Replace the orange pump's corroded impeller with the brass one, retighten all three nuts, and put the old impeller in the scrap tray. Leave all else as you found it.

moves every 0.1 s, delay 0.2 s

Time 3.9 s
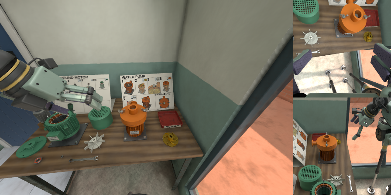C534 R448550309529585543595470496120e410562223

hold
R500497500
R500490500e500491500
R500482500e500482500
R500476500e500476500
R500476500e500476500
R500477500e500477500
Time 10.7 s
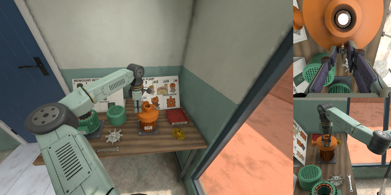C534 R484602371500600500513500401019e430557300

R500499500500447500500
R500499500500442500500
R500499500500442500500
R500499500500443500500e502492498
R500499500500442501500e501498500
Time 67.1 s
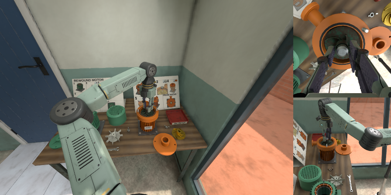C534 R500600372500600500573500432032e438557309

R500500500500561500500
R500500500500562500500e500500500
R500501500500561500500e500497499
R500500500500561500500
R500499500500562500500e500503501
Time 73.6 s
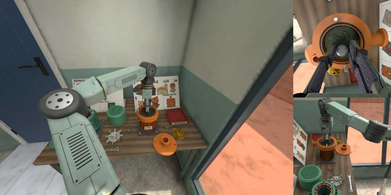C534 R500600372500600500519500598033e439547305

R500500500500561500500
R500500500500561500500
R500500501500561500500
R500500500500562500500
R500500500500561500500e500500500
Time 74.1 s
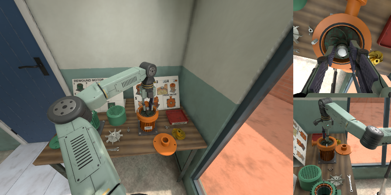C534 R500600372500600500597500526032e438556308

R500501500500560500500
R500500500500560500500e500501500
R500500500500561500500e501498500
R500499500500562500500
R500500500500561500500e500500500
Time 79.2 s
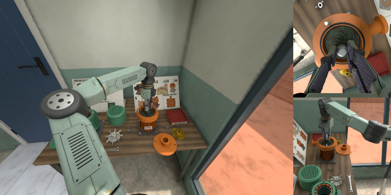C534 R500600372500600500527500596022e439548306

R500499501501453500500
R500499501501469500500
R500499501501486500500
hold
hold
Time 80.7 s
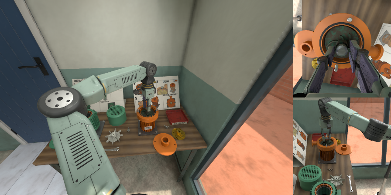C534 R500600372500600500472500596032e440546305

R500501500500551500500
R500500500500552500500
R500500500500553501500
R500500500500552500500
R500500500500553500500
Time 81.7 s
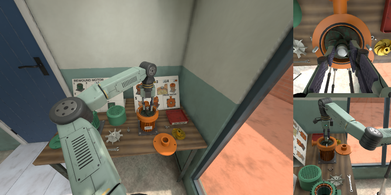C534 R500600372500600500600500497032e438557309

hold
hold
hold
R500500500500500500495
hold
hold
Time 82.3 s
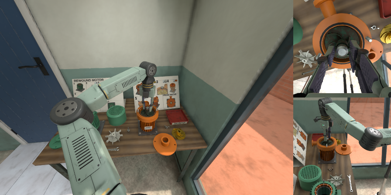C534 R500600372500600500597500474032e438558309

hold
R500500500500492500473
R500500500500479500500
R500500500500464500500
R501500500500451500500
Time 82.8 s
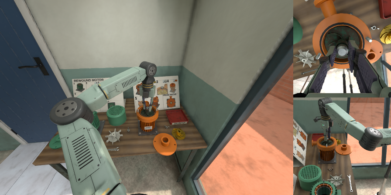C534 R500600372500600500597500475027e438557309

R501500500500442500500
R501500500500439500500
R501500500500441500500
R501500500500440500500
R501500501500439500500e501496499
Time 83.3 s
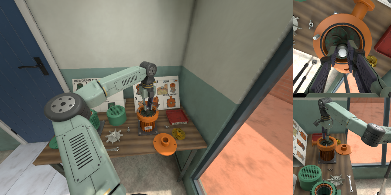C534 R500600372500600500579500562023e439551307

R501499501500440500500e500500500
R501498501501446500500
R501496501501456500500
R501496501500470500500
R500497501500486500500
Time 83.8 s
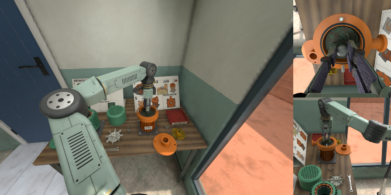C534 R500600372500600500485500599022e439547305

hold
hold
hold
R500494500
R500489500
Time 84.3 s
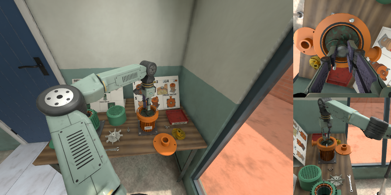C534 R500598372500600500459500591022e440544305

R501486500
R501488500
R500493500
hold
hold
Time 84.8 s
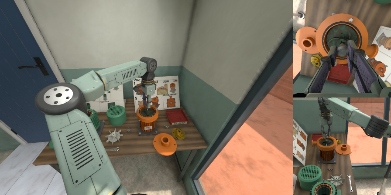C534 R500594372500600500459500591022e441542304

R491502490500505500500
R481504480500511500500
R472506471500517500500
R468509465500521500500e466512468
R467513464500523500500e465517466
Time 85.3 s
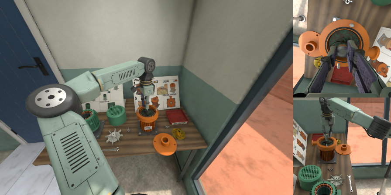C534 R496594368500600500466500594022e437542300

R467517465499523500500
R471526469499523500500
R477535475499522500500
R485543483499522500500
R491549490499523500500
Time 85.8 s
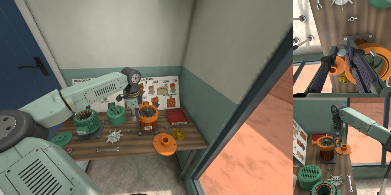C534 R480602350500600501506499600022e420551283

R496550496500522500500
R499549499500521500500e494530502
R500544500501519500500e496529503
R501538500501516500500
R500531499501509500500
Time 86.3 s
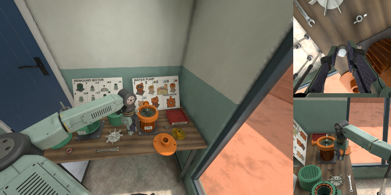C534 R475627345500600500544500590022e414566279

R500525500500503500500
R500518500
R500512500
R500506500
hold
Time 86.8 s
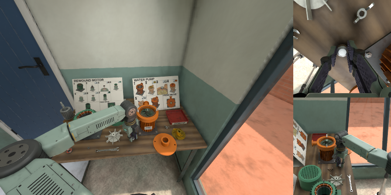C534 R475643345500600500557500582022e413575280

hold
R500502500500500500516
hold
hold
hold
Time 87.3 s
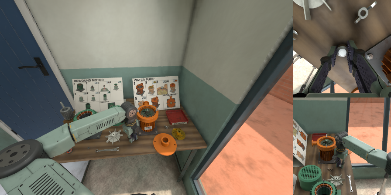C534 R475644345500600500557500582024e413575280

hold
hold
R500493500
R500481500
R500466500
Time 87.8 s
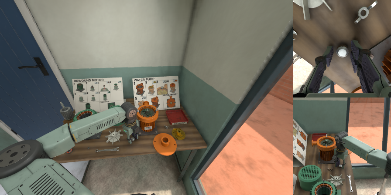C534 R476645345500600500557500582039e413575280

R500456500
R499451500500500500504
R500450501
R503450503e507477503
R506451507e509479508
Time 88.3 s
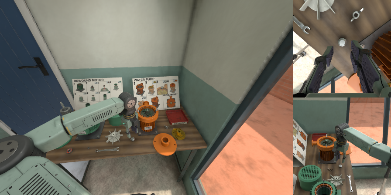C534 R475626345500600501557499582039e414566279

R512454513e514479516
R519459520e519479524
R525467526
R530475532500500500503
R532483535500500500503
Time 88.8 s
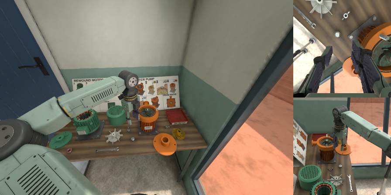C534 R479603349500600501557499582043e420554284

R534488536500500500497
R530494531
R524501525
R514504516
R506503507
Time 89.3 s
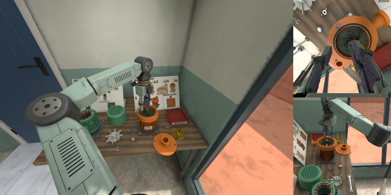C534 R496592368500600499557500582042e436548303

hold
hold
hold
R500510501
R499519501
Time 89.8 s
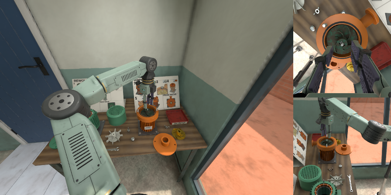C534 R500593372500600500557500582040e440549307

R499523500
R500520500
R500515500
R500510500
R500506499
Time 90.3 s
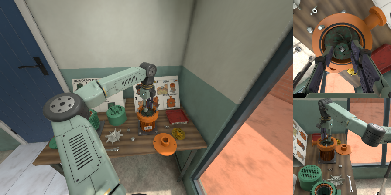C534 R500602372500600500557500582040e438552307

hold
R500501500
hold
R500500501500500500460
hold
hold
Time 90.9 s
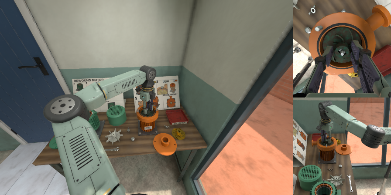C534 R500605372500600500557500582040e437553307

hold
hold
hold
hold
hold
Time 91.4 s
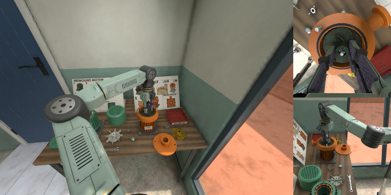C534 R500605372500600500557500582029e437553307

hold
hold
R500496500
R500489500
R500481500
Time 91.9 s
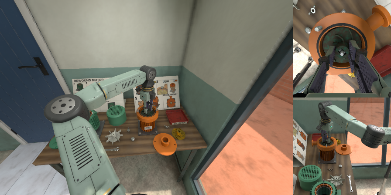C534 R500605372500600500557500582029e437553307

R501477500
R500478500e504493500
R500478500e504494501
R500484500
R500492500
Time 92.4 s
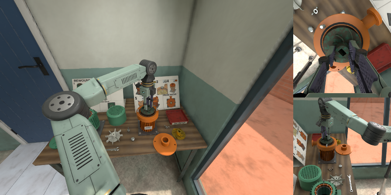C534 R500596372500600500557500582029e439550307

hold
hold
R504487501
R511477504
R526480510
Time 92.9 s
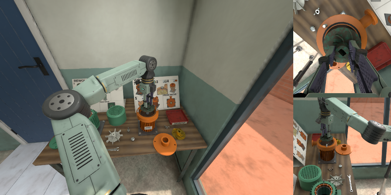C534 R500592372500600500557500582029e440549307

R540494515
R547507518
R546515518
R546519518501500500500
R545520518
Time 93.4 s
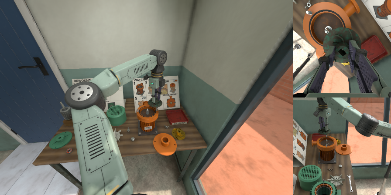C534 R515587378500600500557500582029e453546315

R545520518
R545521518
R544522517
R544524517
R540529516
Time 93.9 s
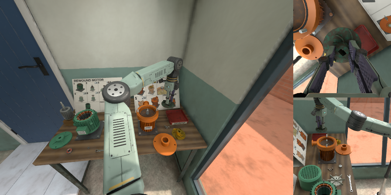C534 R538598387500600500557500582029e474551326

R533535514
R525542511
R517546507
R509540504
R503530501
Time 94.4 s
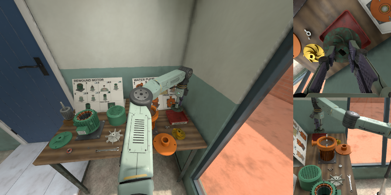C534 R558615395500600500557500582029e493561332

R500516500
R499506500
hold
hold
R501508499
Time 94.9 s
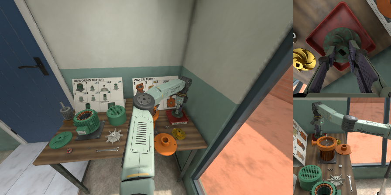C534 R560628396500600500557500582029e495568333

R503518499
R502522499
R501520500
R500514500
R500509500
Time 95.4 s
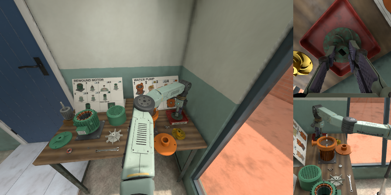C534 R561636396500600500557500582029e495571334

R500504499
hold
R500500500
hold
R500501500500500500514
hold
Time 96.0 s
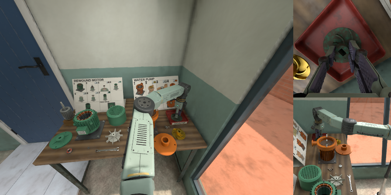C534 R561639396500600500557500582029e495573334

hold
hold
hold
hold
R500498500
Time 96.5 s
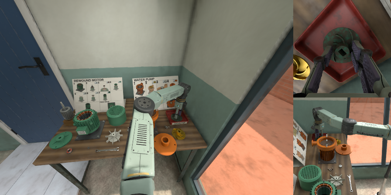C534 R561640396500600500557500582043e495573334

R500488500
R500476499
R498465493
R497462484
R495469470
R494481459e469487495
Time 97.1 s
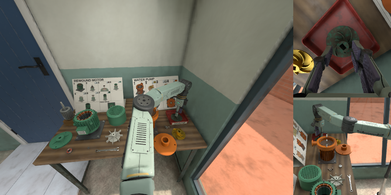C534 R561633395500600500557500582043e494569334

R492492453
R492499452
R492503452
R493506454
R495509463
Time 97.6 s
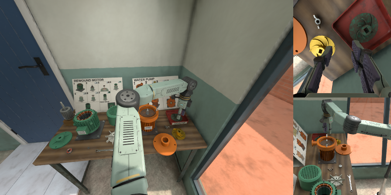C534 R557622374500600501557499582043e478561330

R497511475
R498508488
R499504496
hold
hold
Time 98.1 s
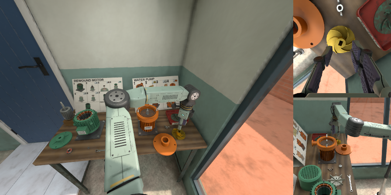C534 R555625358500600501557499582043e469560328

hold
hold
R500512498
R500524497
R500529498
R500526500
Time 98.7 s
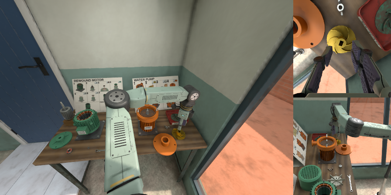C534 R555627358500600500557500582043e470561328

R500520500
R500513500
R500507500
R500504500
hold
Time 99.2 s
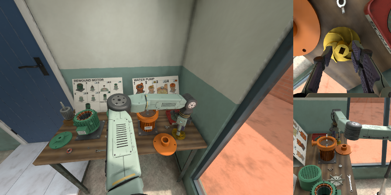C534 R555639357500600500557500582043e470566329

hold
R500499500500500500460
R500499500500500500460
R500500500500500500460
R500500500500500500462
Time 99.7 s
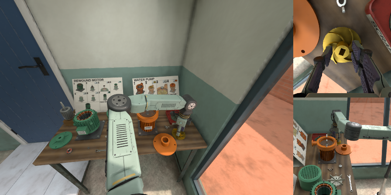C534 R555640357500600500557500582041e470567329

hold
hold
hold
hold
R500498500
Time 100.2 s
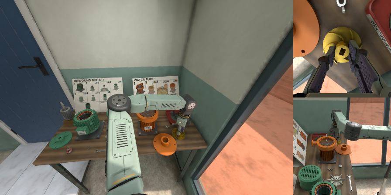C534 R555640357500600500557500582029e470567329

R500489500
R500477500
R500472500
R500473500
R500483501
